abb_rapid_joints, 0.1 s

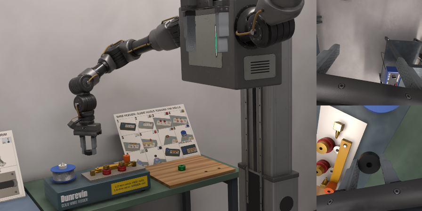R joints 60 65 -89 91 -64 -12 -110, 421 -500 936, 0 0 -100, 68 -73 0, 39. L joints -13 136 17 108 -72 42 127, 411 481 1386, 0 0 -100, 0 100 0, 110. Torso joints 935. Base. Camera 849 1226 1417, -40 -90 -17, -91 41 -5
T_ROB_R: MoveAbsJ [60.4,65.2,-89.3,91.3,-63.5,-12.3,-109.9], vmax, fine, tool0;
T_ROB_R: g_MoveTo 38.7;
T_ROB_L: MoveAbsJ [-12.8,136.1,16.7,107.6,-72.1,41.6,126.8], vmax, fine, tool0;
T_ROB_L: g_MoveTo 110.0;
Set_torso [934.5];
Set_base [0.0,0.0,0.0];

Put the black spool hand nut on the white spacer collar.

T_ROB_R: MoveAbsJ [65.0,58.3,-89.8,83.3,-67.3,-10.1,-121.5], vmax, fine, tool0;
T_ROB_R: g_MoveTo 1.4;
T_ROB_L: MoveAbsJ [-12.8,136.1,16.6,107.5,-72.1,41.7,126.8], vmax, fine, tool0;
Set_base [0.0,-0.2,0.0];
